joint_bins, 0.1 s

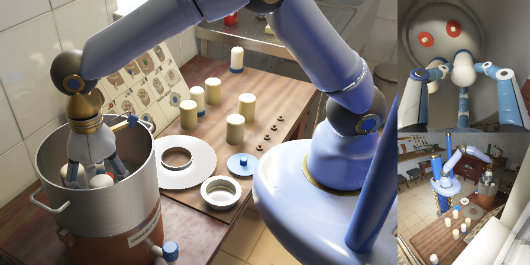R joints -52 33 2 85 -1 61 -90, 369 416 251, 0 1 -100, -81 59 1, 44, tips 0 -30 146, 26 15 146, -25 14 146. Torso joints 584. Base. Camera -144 671 805, 54 -57 -62, -73 -68 -1

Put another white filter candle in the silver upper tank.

127 129 126 127 129 128 136 53 128 128 128 128 128 128 128 128 128 128 128 128 128
